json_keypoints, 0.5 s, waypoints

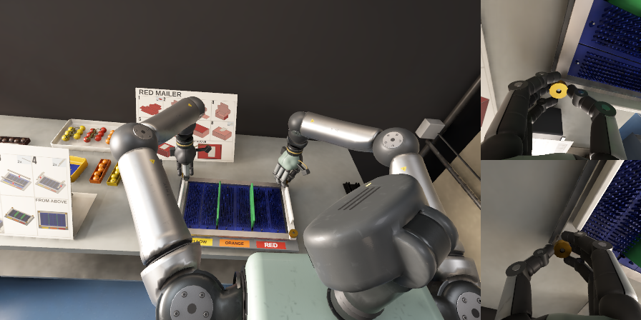R 628 -67 44, -7 0 -100, -51 86 3, 23, tips 0 -19 145, 23 10 145, 0 22 148, -23 11 145. L 629 329 44, -6 0 -100, -98 -19 6, 22, tips 0 17 143, 23 -9 143, 0 -23 147, -23 -11 143. Base. Camera -83 214 806, 73 -9 -68, -2 -99 11
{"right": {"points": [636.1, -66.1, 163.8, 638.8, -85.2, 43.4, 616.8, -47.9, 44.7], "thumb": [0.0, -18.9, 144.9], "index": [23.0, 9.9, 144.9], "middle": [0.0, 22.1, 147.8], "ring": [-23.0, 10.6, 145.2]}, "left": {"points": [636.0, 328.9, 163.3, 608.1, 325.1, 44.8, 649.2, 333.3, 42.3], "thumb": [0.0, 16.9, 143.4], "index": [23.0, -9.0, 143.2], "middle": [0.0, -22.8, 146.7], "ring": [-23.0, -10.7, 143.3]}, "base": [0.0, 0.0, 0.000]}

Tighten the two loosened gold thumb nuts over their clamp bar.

{"right": {"points": [636.2, -66.0, 163.7, 635.2, -78.8, 43.5, 620.6, -54.1, 44.4], "thumb": [0.0, -12.8, 142.9], "index": [23.0, 10.0, 144.9], "middle": [0.0, 12.0, 145.0], "ring": [-23.0, 10.4, 145.3]}, "left": {"points": [639.9, 331.9, 163.4, 623.7, 342.4, 44.2, 640.7, 321.4, 43.1], "thumb": [0.0, -5.4, 132.6], "index": [23.0, -3.1, 141.5], "middle": [0.0, -4.5, 140.8], "ring": [-23.0, -5.0, 141.4]}, "base": [-0.2, 0.0, 0.001]}
